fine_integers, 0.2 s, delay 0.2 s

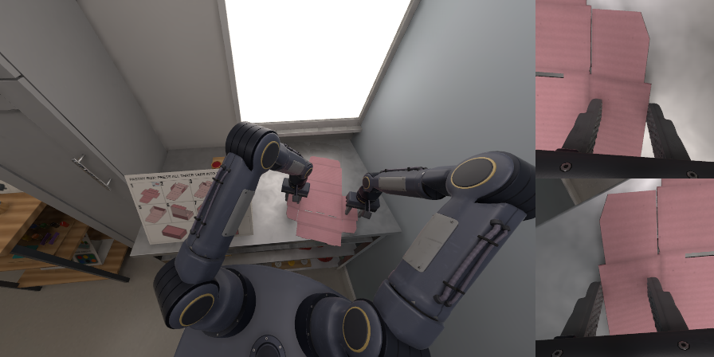R 484 -271 32, 0 -2 -100, 5 100 -2, 43. L 496 -3 31, 0 2 -100, 4 100 2, 43. Base. Head 12 52. Camera 48 15 740, 60 13 -79, 21 -98 0
48365,-27139,3194,-714,-31402,256,4280,49627,-304,3127,-665,-31375,-310,4324,0,0,0,2166,9012

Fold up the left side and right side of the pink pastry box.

48372,-26429,4548,-578,-31424,-160,4004,49506,-1034,4573,-727,-31382,47,4036,-6,4,2,2164,9011
